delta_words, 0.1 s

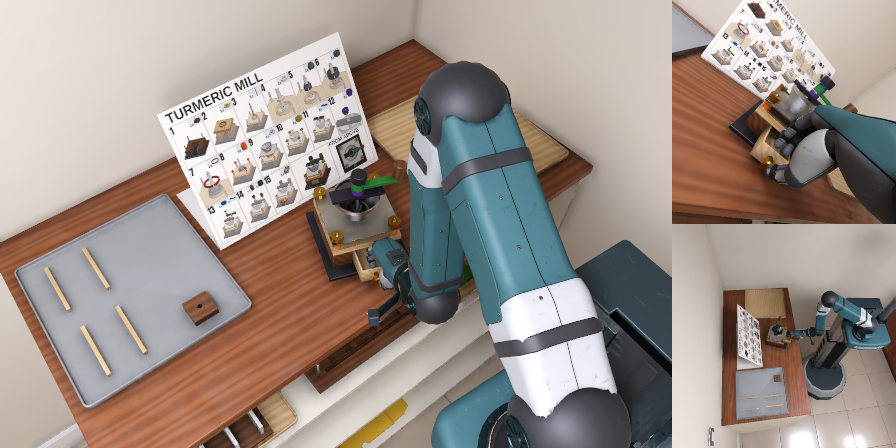R 73 966 646, -10 95 28, -28 -30 91, 24, tips 15 28 124, 24 68 125, 7 66 125. Base. Camera 1029, -1 78 62, 100 1 0

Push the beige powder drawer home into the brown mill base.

R right 4 down 3 near 14 tipaway 5 tipleft 2 close 7t500503500i500495500m500495500 B500500500
